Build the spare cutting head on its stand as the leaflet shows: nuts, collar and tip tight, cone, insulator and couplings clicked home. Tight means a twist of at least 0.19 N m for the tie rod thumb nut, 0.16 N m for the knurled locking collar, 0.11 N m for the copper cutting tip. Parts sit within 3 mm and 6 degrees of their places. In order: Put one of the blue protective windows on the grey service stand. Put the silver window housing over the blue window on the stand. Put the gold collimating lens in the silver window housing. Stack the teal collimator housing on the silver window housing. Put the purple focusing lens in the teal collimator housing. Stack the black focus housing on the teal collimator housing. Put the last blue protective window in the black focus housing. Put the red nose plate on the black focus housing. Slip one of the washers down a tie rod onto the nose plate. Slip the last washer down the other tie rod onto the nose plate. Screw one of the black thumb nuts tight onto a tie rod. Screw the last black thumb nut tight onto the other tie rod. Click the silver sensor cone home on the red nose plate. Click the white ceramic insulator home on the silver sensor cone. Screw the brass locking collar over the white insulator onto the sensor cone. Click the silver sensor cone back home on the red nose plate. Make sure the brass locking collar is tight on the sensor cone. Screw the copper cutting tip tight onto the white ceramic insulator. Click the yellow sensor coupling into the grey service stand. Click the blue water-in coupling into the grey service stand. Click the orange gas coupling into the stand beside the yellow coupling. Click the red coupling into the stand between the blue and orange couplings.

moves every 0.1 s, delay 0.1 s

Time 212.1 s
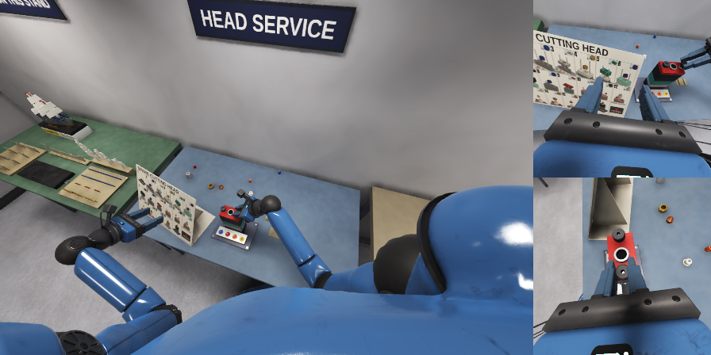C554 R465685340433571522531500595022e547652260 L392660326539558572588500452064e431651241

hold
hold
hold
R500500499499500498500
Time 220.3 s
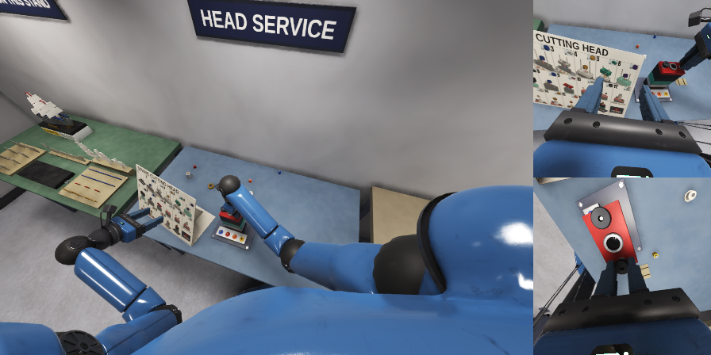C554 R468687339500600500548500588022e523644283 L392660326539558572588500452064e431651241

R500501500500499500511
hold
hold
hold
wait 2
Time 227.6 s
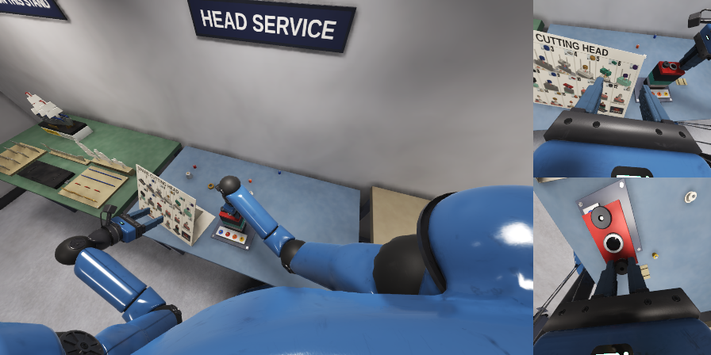C554 R468688339500600500547500588022e523644283 L392660326539558572588500452064e431651241

hold
hold
R500499500500496500500
R500499499500477500500
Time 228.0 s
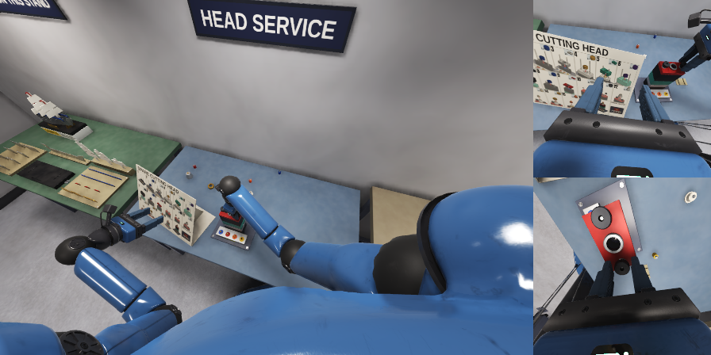C554 R468688339500600500546500589033e523644283 L392660326539558572588500452064e431651241

R500500500500456500500
R500500500500447500500
R500500500500445500500
R500500500500445500500
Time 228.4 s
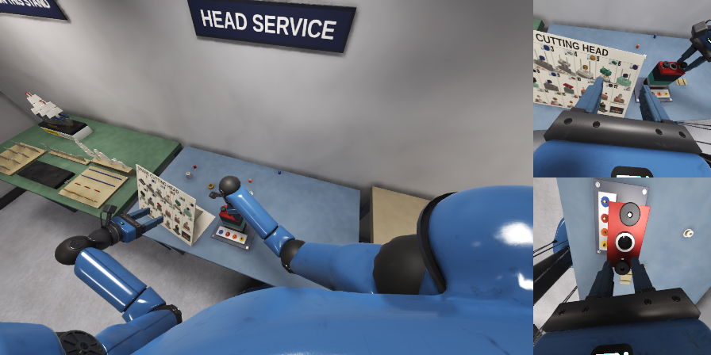C554 R468688339500600500482500598033e523644283 L392660326539558572588500452064e431651241

R501500500500445500500
R501499500500445500500
R500499499500445500500
R500500499500445499500
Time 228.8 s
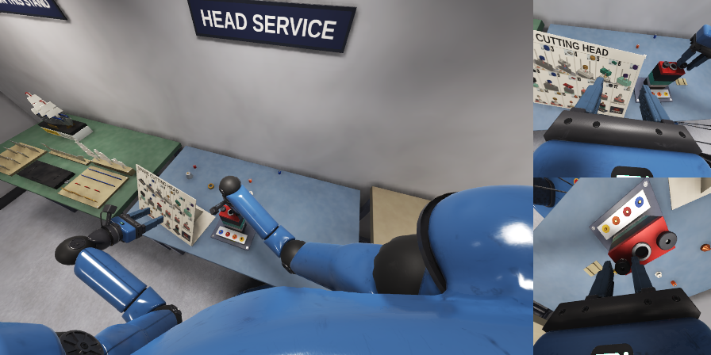C554 R468688339500600500414500551033e524644283 L392660326539558572588500452064e431651241

R500500500500446499500
R500500500499445500500
R500500500499445500500
R500500500500445500500
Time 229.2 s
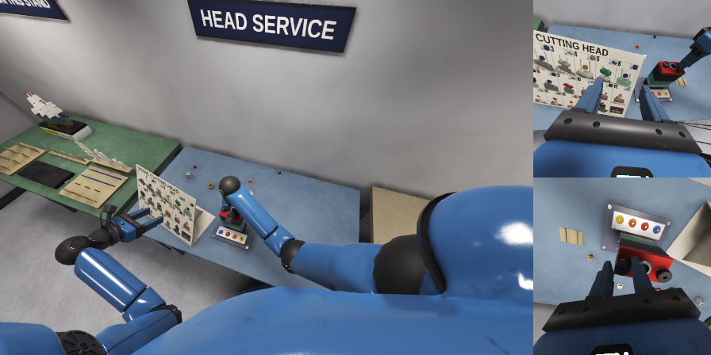C554 R468688339500600500408500460033e523644283 L392660326539558572588500452064e431651241

R500499500500445500500
R500499500500446500500
R500500500500446500500
R500500500500445500500
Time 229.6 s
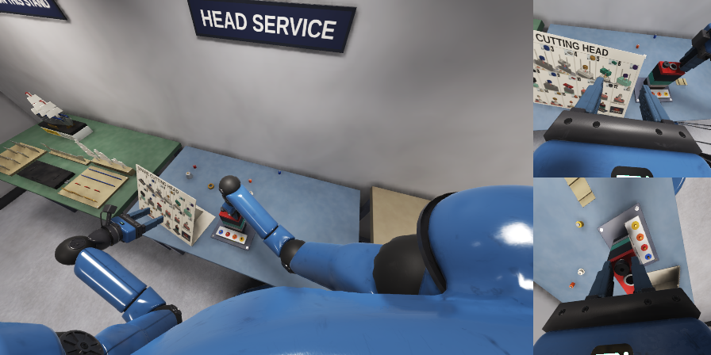C554 R468688339500600500459500409033e523644283 L392660326539558572588500452064e431651241

R500500500500445500500
R500499500500445500500
R501499500500445500500
R500500500500445500500
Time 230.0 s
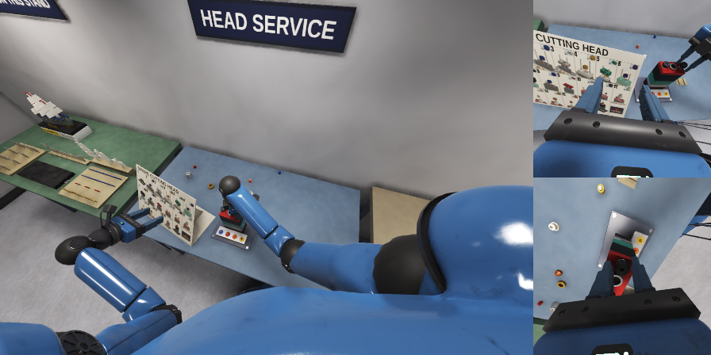C554 R468688339500600500541500409033e523644283 L392660326539558572588500452064e431651241

R500500499500445500500
R500500499500445500500
R500500500500445500500
R500500500500446500500
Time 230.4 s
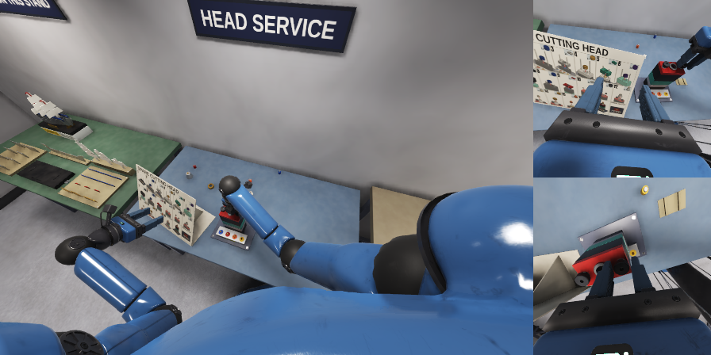C554 R468688339500600500598500481033e523644283 L392660326539558572588500452064e431651241

R500499500500449500467
R501499500500468500500
hold
R500500500
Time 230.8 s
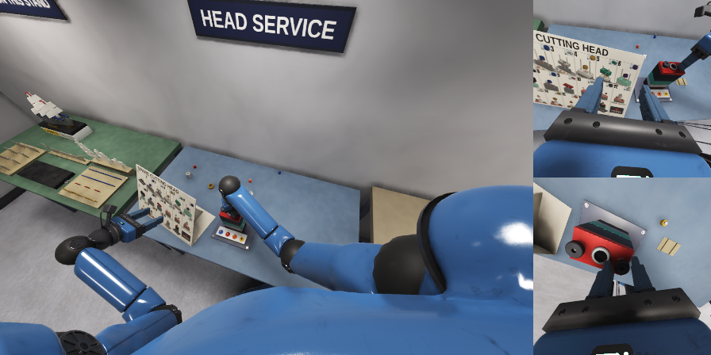C554 R468688339500600500596500529033e523644283 L392660326539558572588500452064e431651241

R500500500500500500500
hold
R501500500500504500500
R501500500500524500500
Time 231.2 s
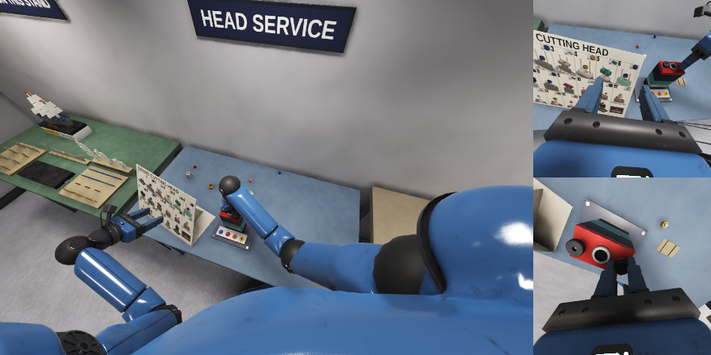C554 R468688339500600500596500529022e524644283 L392660326539558572588500452064e431651241

R501500500500544500500
R501500500500553500500
R501500500500555500500
R501500500500555500500
